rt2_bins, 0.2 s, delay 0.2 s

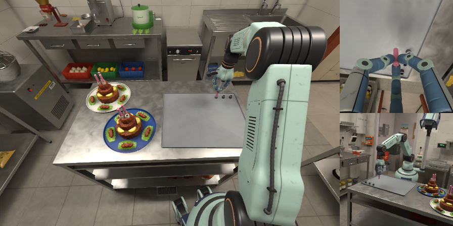R 500 -278 986, 0 0 -100, 79 -61 0, 8, tips 0 -12 146, 10 5 147, -11 6 147. Base. Head -20 52. Camera 45 185 1497, 59 -21 -78, -34 -94 0

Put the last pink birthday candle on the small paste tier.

0 125 167 135 129 129 136 255 128 128 128 128 128 128 128 128 128 128 128 128 128 128
